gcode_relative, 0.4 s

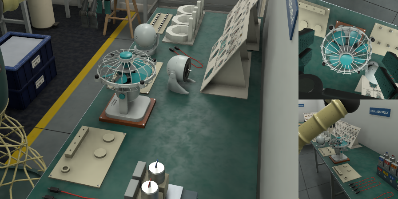R 569 64 366, 1 0 -100, 11 99 0, 112. Base. Camera 913 -1041 844, -13 81 -57, 99 15 -1

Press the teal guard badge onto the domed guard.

G91 G1 X-10.4 Y-0.8 Z7.8 A0.0 B0.0 C0.0 S112.0
